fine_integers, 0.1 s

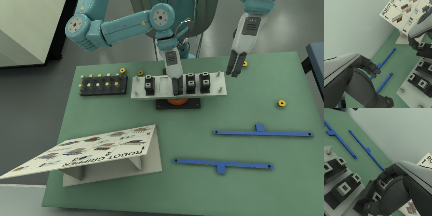R 496 4 149, 1 1 -100, 99 14 1, 48, tips 16 15 124, 21 78 125, 4 78 125. L 492 180 243, 0 -1 -100, -97 26 0, 63, tips 15 -8 125, 22 -86 125, 5 -85 125. Base. Camera 808 22 678, -36 -13 -92, -2 99 -13
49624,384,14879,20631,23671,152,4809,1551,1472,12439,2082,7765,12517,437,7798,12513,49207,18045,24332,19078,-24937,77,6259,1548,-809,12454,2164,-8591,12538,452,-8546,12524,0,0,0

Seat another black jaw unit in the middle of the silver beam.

47873,343,13179,22111,22248,21,3328,1732,4142,11841,2019,5911,12135,476,6755,12242,49182,18021,24333,19087,-24939,78,6300,1550,-821,12457,2161,-8609,12538,456,-8649,12526,8,-2,-1
